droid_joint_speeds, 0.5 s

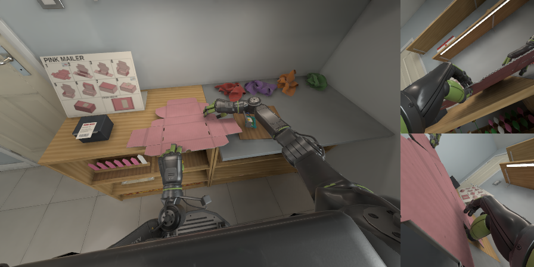R joints 49 30 -42 53 127 -66 -104, 594 -133 39, 30 59 -75, -1 79 62, 41, tips 15 19 124, 24 75 125, 6 75 125, -10 40 66, -21 39 59. L joints -2 23 -63 125 -86 -63 81, 375 36 94, 89 -5 -45, -45 -1 -89, 0, tips 15 -38 123, 24 -51 124, 6 -51 124, -10 -43 56, -22 -42 51. Torso joints 360. Base. Head -8 52. Camera 96 -11 541, 61 -9 -79, -14 -99 0

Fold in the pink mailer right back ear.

[0.01, 0.03, 0.01, 0.05, -0.01, -0.01, 0.05, 0.97, 0.003, 0.046, -0.011, -0.002, -0.026, -0.004, 0.000, -0.028, -0.008, 0.000, -0.001, -0.006, 0.001, 0.000, -0.007, 0.00, 0.00, 0.00, 0.00, 0.00, 0.00, 0.00, 1.00, 0.000, 0.000, 0.000, 0.000, 0.000, 0.000, 0.000, 0.000, 0.000, 0.000, 0.000, 0.000, 0.000, 0.000, 0.000, 0.000, 0.000, 0.000, 0.000, 0.00, 0.00]
